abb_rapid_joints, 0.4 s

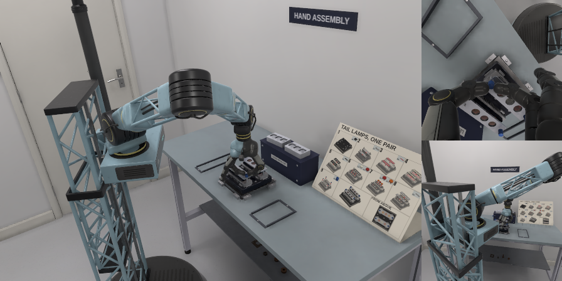R joints 55 63 71 134 -82 58 -91, 518 17 96, 1 0 -100, -96 29 -1, 7, tips 0 -17 156, 30 96 175, 0 13 158, -30 96 176. Torso joints 604. Base. Camera 405 -1268 936, -1 89 -46, 99 -4 -10
MoveAbsJ [54.8,62.6,70.8,133.7,-81.5,58.0,-91.4], vmax, fine, tool0;
g_MoveTo 7.1;
Set_thumb [0.0,-17.1,156.1];
Set_index [30.3,96.2,175.4];
Set_middle [0.0,13.3,158.1];
Set_ring [-30.3,95.9,175.6];
Set_torso [603.6];
Set_base [0.0,0.0,0.0];

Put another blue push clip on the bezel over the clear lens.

MoveAbsJ [55.2,62.8,71.5,133.9,-81.2,58.6,-91.6], vmax, fine, tool0;
g_MoveTo 0.0;
Set_thumb [0.0,-13.9,156.0];
Set_index [30.3,102.0,172.5];
Set_middle [0.0,6.8,157.0];
Set_ring [-30.3,102.9,172.0];
Set_base [0.1,0.0,0.0];
